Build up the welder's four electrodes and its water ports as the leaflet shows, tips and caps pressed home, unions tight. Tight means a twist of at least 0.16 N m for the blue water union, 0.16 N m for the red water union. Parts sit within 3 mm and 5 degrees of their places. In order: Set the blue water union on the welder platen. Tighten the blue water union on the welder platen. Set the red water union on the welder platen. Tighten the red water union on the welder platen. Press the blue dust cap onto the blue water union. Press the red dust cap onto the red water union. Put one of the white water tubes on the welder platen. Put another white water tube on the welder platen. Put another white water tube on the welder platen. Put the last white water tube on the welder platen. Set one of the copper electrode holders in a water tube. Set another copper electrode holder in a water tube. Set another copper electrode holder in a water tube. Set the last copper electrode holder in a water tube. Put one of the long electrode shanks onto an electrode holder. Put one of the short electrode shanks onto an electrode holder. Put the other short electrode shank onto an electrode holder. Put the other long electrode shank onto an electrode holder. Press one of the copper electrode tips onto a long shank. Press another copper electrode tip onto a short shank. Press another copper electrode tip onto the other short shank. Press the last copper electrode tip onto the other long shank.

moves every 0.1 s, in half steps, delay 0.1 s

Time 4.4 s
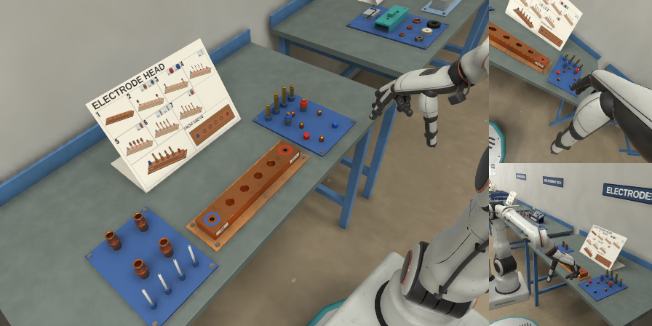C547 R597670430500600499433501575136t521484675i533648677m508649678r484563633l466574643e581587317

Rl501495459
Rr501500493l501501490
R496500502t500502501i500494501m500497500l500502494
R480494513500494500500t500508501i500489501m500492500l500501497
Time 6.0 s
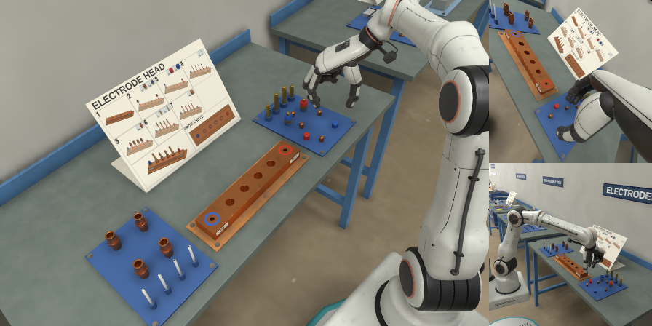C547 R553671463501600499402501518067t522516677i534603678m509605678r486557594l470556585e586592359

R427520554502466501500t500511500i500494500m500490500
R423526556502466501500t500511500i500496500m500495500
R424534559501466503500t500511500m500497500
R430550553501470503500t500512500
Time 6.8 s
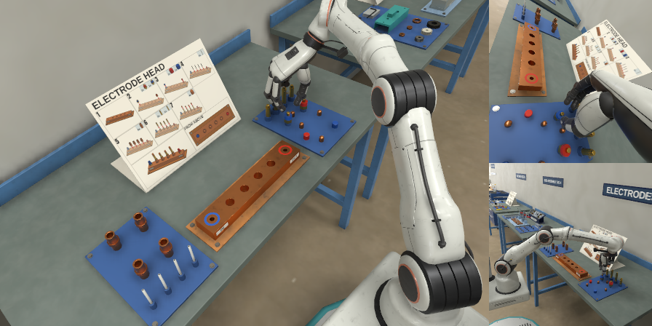C547 R526688484501600499403501475025t522542675i533588677m509589676r486557592l470556583e575618395

Rt501514497i499495499m500495498r500501496l500501497
Rt499497501i500502501m500503501r500500501l500500501
hold
Rr500500503l500500502
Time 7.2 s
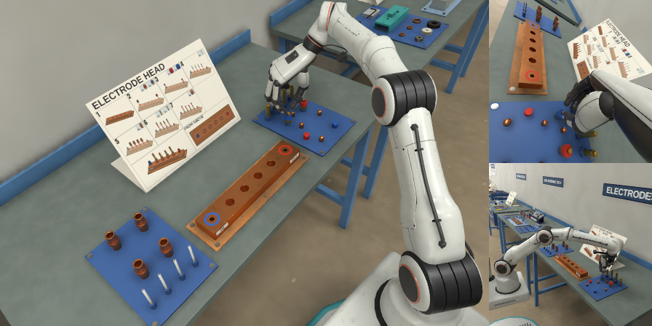C547 R526690484500600500403500474020t522548675i533589677m509589676r486557591l470556583e574618396

Rr500500501l500500501
R501496498
R502496497
Rl501500500
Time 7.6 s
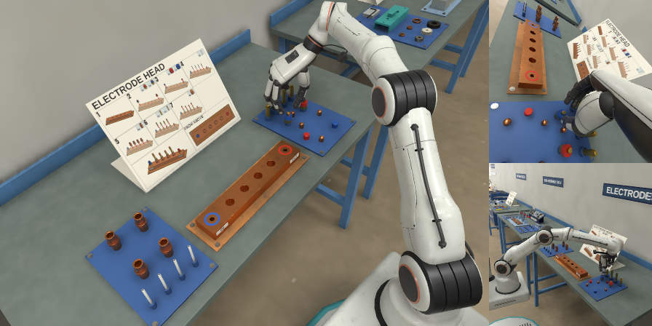C547 R526690484500600500403500474031t521540676i533592678m509593678r486557593l469556585e575618395

hold
hold
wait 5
R501512498
R501526498
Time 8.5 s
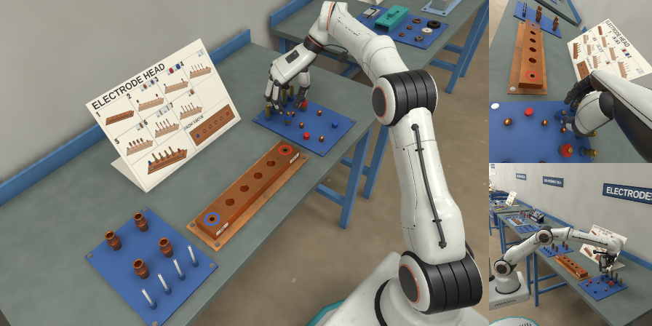C547 R527690484500600500403500474032t521540676i533592678m509593678r486557593l470556585e575618395

R501536498
R501534498
R501526498
R501514498
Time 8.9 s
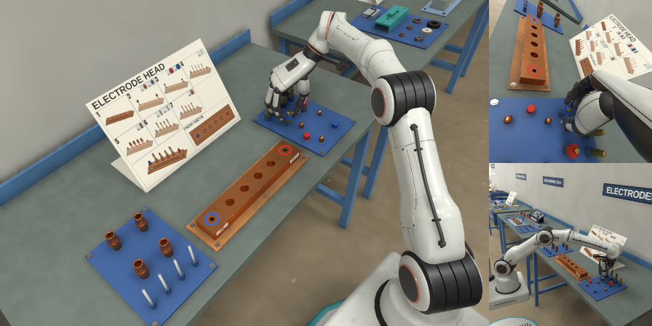C547 R527698484500600500403500474032t521540676i533592678m509593678r486557594l470556585e575619396

R501504498
hold
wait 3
Rt501505500i500494500m500495500
R500498496500502500500
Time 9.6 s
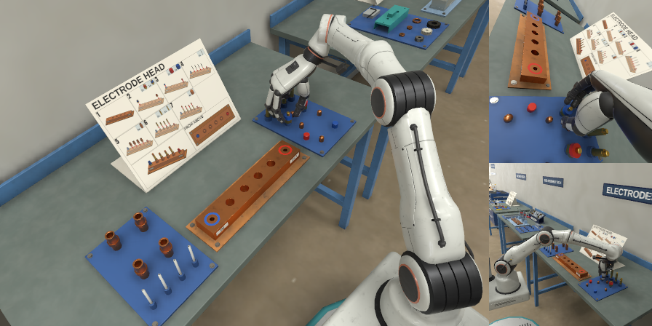C547 R527699484500600500403500474032t521540676i533592678m509593678r486557593l470556585e575619396

R500498496500504500500i500494500m500495500
R499498497500504500500t500504500i500494500m500495500
Ri500494499m500495500
R501498498500502500500t500499500i500499499m500495500
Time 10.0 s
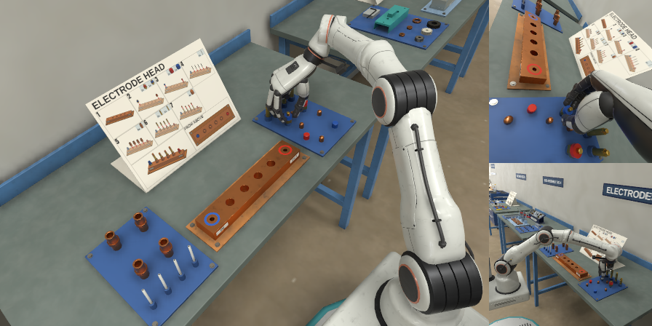C547 R527699483500600500403500477021t522545677i534586679m509587678r486557593l470556585e575618396

R501498498500504500500t500506498i499495498m500498498
Rt502520494i498490497m499493496r500501497l500500497
R501498498502504501500t503526491i498487496m499491495r500500496l501500496
R501494498t503524492m499490496r500500496
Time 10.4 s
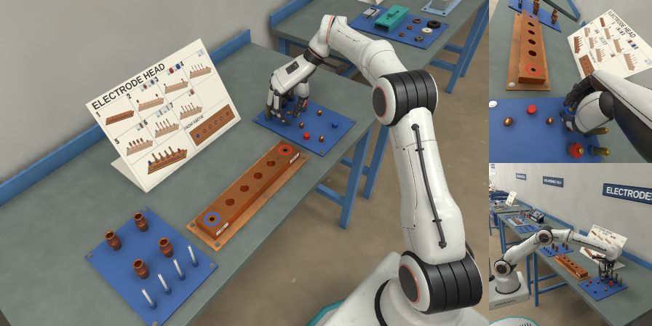C547 R527699483500600500402500479018t521546676i534584678m509585677r486557593l470556584e575618395

R501478498500502500500i498486496r500500496l501501496
R497462493r500500496
R484456469i497486495r500501496l501501497
R468460442r500501496l500501497
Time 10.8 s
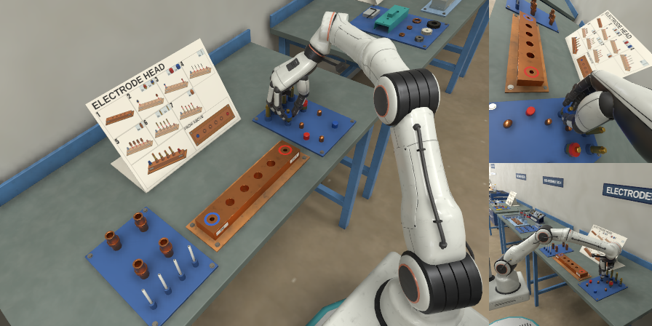C547 R527695483500600500402500480015t521548676i535584679m508584677r486557587l470557579e575616394

R456468423500498500500t503523492m500489495r500501496l500501497
R449474412t503527491i497485495m500488495r499501496l500501497
R446482405500498500500t504530489i496483494m500487494r499501496l500501497
R445486407t504532488i496482493m500486494l500501497
